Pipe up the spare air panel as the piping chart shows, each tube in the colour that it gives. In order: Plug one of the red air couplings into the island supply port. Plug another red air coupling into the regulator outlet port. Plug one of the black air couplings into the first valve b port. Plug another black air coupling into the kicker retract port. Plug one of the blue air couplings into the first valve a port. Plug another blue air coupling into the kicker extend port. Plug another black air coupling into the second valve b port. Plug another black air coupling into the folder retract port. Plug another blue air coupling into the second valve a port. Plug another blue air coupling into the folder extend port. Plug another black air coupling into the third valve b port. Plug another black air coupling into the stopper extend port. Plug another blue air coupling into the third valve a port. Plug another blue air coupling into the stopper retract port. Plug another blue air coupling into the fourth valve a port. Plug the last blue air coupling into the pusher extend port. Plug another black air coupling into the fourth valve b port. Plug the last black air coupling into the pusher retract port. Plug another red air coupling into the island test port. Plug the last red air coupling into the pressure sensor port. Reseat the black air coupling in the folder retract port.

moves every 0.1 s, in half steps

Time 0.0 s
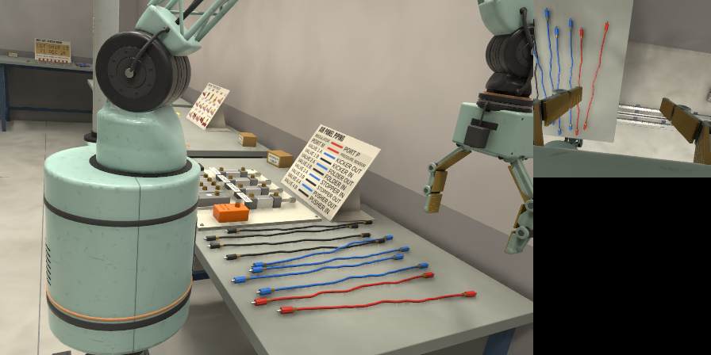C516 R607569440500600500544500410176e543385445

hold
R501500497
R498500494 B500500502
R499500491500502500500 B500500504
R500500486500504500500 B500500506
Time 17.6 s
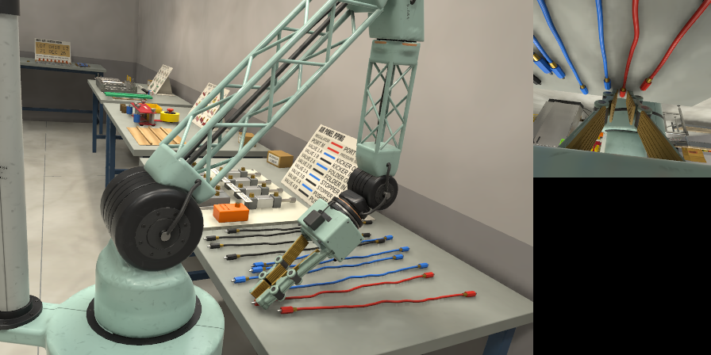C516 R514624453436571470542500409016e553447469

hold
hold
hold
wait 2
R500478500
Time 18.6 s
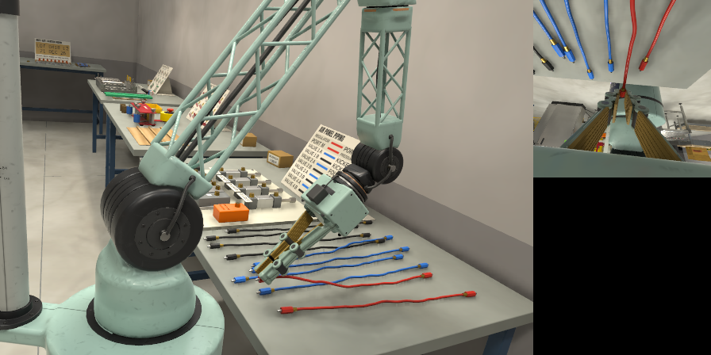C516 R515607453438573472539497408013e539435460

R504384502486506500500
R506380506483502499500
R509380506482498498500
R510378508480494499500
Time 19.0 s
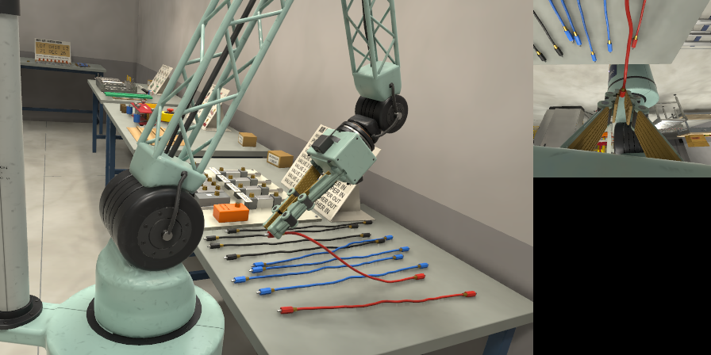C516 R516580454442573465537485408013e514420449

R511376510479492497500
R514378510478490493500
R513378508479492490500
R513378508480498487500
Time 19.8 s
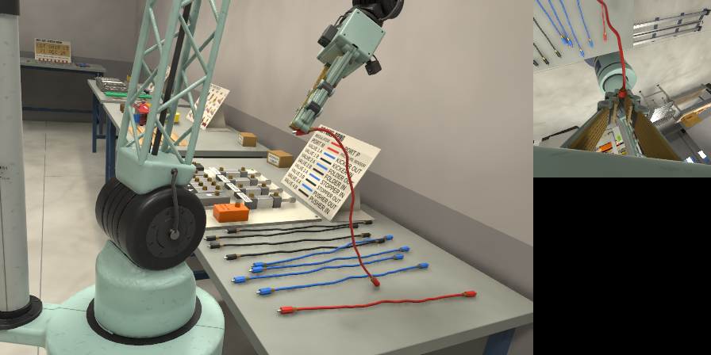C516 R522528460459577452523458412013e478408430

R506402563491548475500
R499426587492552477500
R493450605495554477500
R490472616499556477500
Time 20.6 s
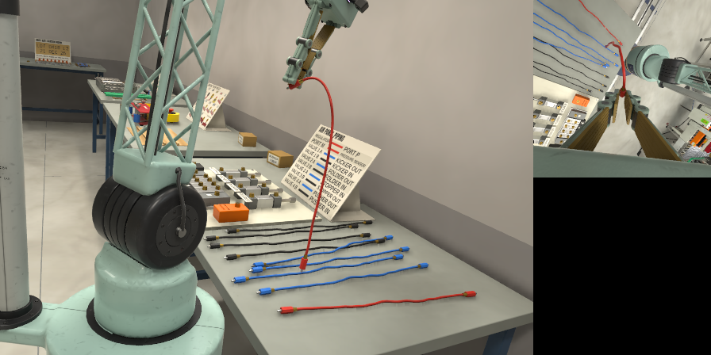C516 R517510507469593480439464429013e474408432

R482500622523522477500
R480500623526512478500
R480502623529504479500
R480502623528498481500
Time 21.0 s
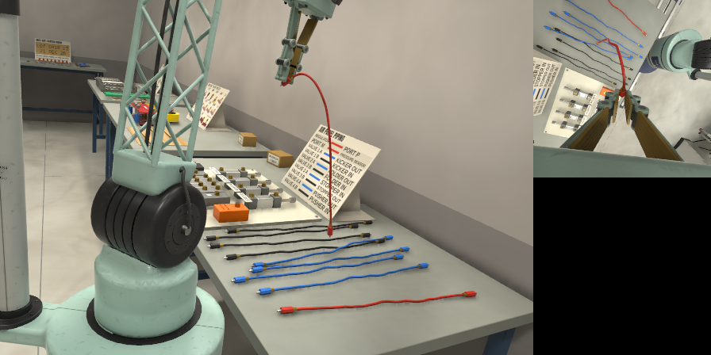C516 R513510533484598495431485429013e472408434

R480502623528494481500
R480504623527492480500
R479506621527490480500
R476516621526488481500
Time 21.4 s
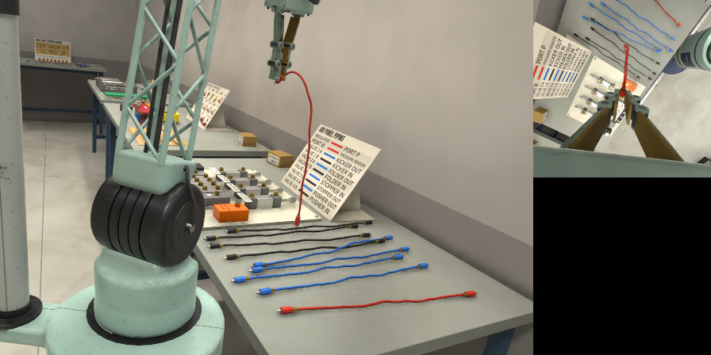C516 R508511560498600509436506424013e471409441

R471530617524486482500
R467546610520486482500
R463562601517486482500
R459580587512486482500
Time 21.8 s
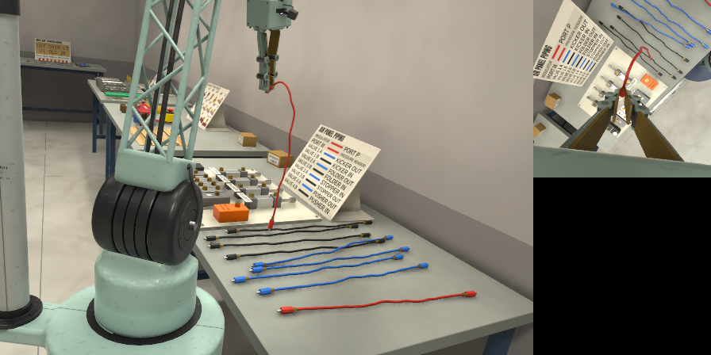C516 R501523583510598518446520419013e469412454

R453592571508484483500
R448598563505482482500
R442598557501480480500
R435596554497478478500
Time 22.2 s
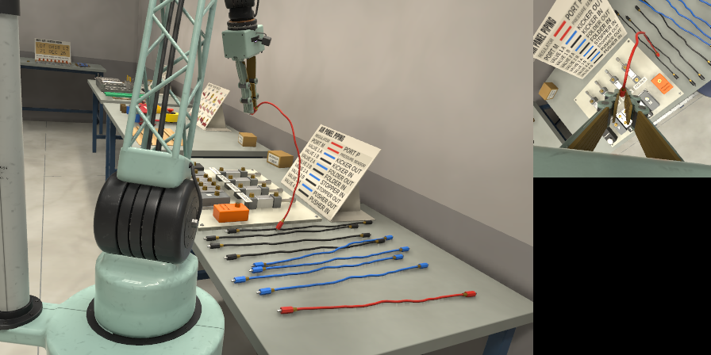C516 R489544596521596520461527412013e465416469

R428594554494476476500
R423592553491474472500
R419588551489470469500
R414586552488466467500
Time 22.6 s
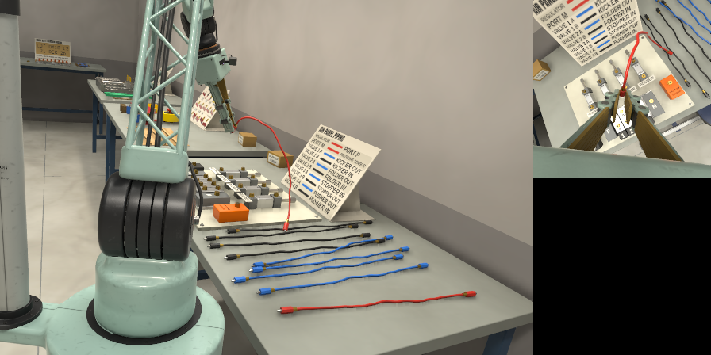C516 R472563608538591517486524404013e453425489

R413586553490464466500
R414584554490464466500
R415582556490462466500
R420580560491460468500
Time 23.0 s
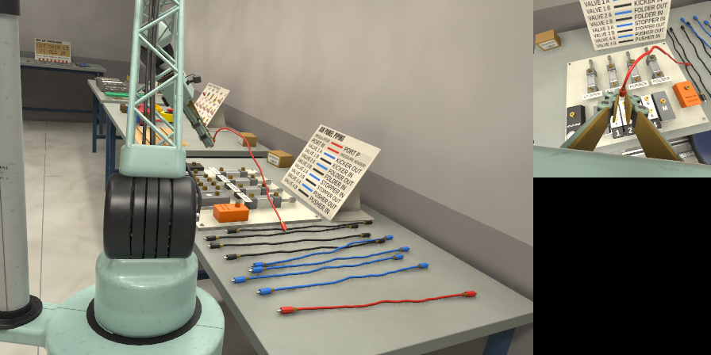C516 R454581619555581521517513402013e435440509

R425574564492462469500
R437566568494466476500
R451558568497472481500
R470554553498478487500
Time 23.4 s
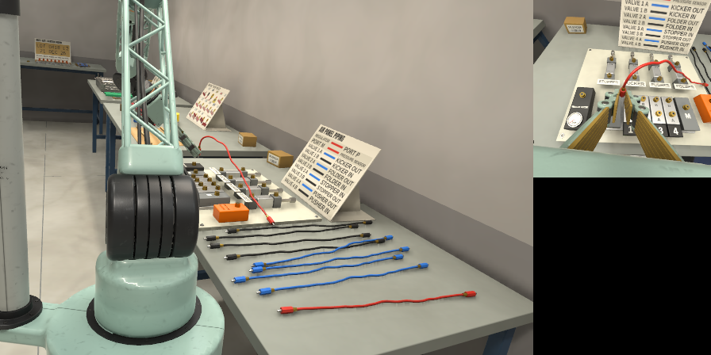C516 R442595634564572528539502408013e420456524

R483554535499484491500
R493546519
R497538507
R500520500
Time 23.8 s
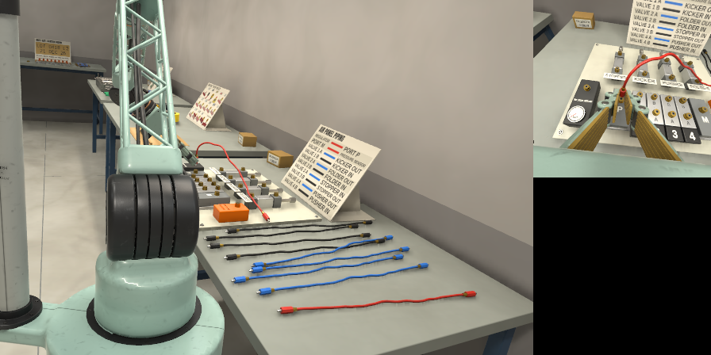C516 R440604637564570532544500410013e416464530

R500508500
hold
hold
hold
hold
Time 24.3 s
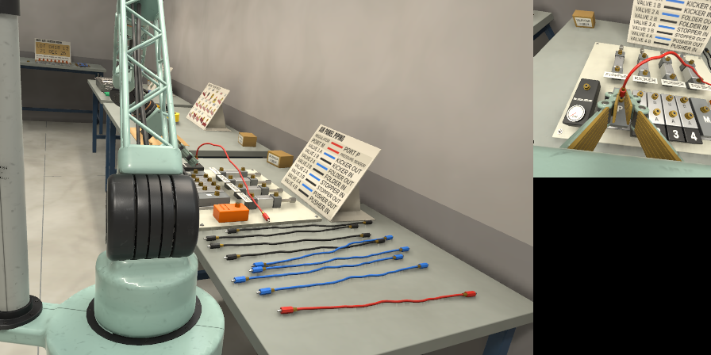C516 R440605637564570532544501410013e416464530

hold
hold
hold
hold
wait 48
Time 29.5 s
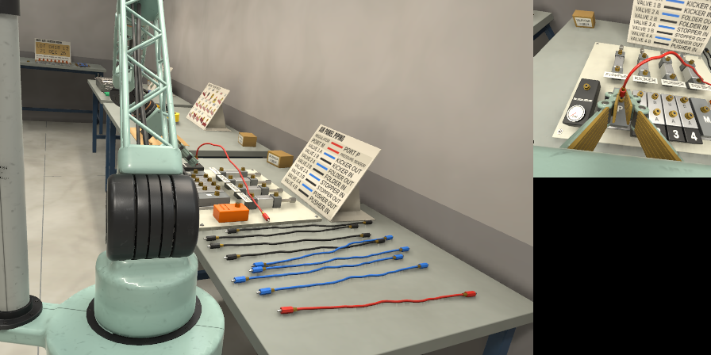C516 R440605637564570532544501410013e416464530

R500502500499500498500
R500506500501500497500
R500510500
R502510499501500497500
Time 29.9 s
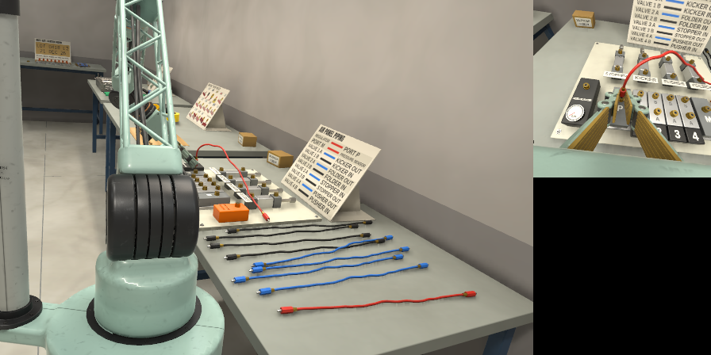C516 R440606637565569532544500410013e416465531

R502510499
R500510500
R500510500
R500512500
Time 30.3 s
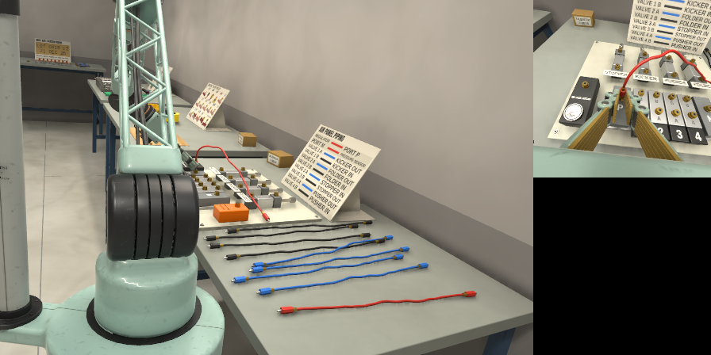C516 R440608637565569532544500410014e415467532

R500514500
R500514500
R500518500
R500518500
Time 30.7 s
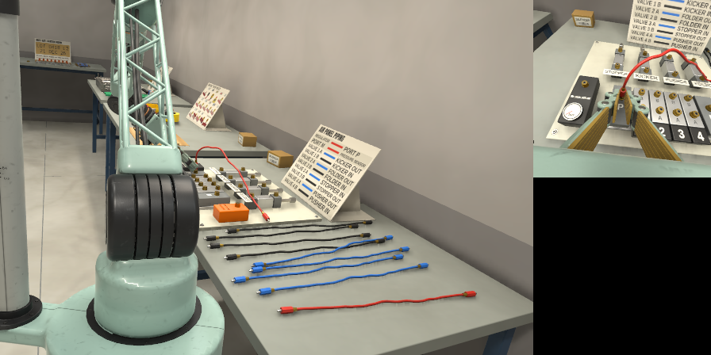C516 R440609637566568532544500410013e414468533

hold
hold
R502518499
R502520499
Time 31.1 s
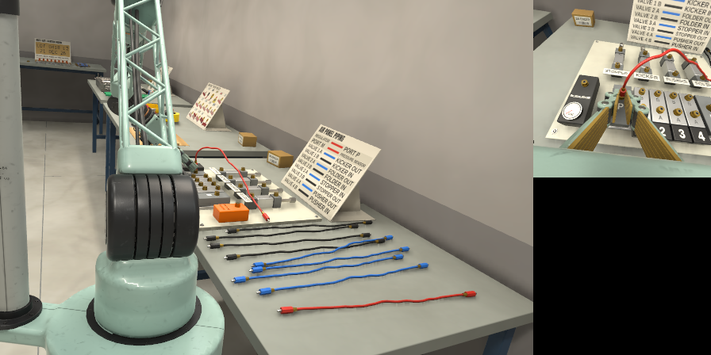C516 R440610637566568532544500410014e414468533

R502518499
hold
hold
R500504500
R500496500
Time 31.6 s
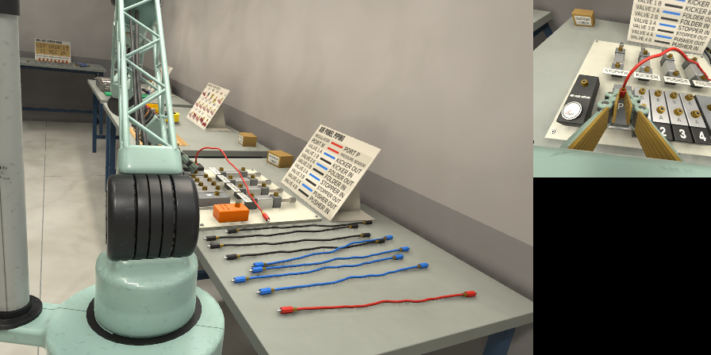C516 R440610637566568532544500410013e414468533

hold
R499496498
R499496498
hold
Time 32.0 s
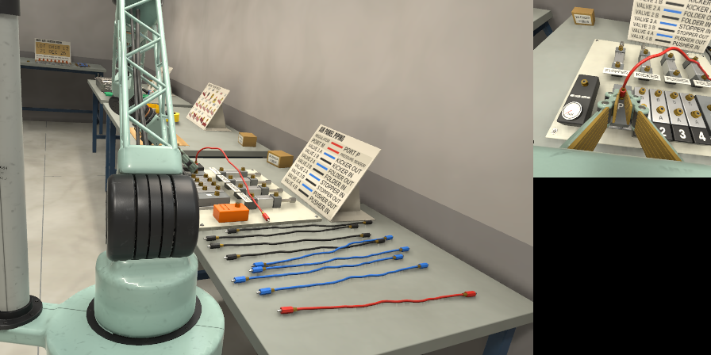C516 R440610637565569532544500410013e415468533

hold
R500500500
hold
hold
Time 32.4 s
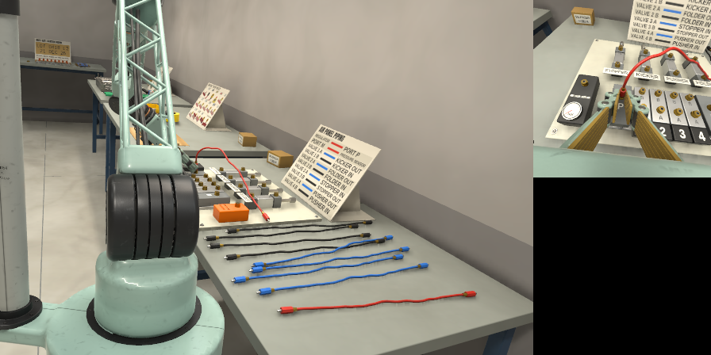C516 R440610637565569532544500410013e415468533

hold
R500500500500500500512
hold
hold
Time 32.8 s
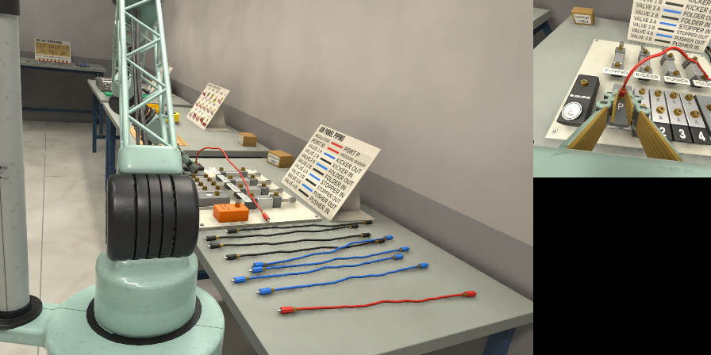C516 R440610637565569532544500410024e415468533

hold
R499498498
R489486495
R478470488
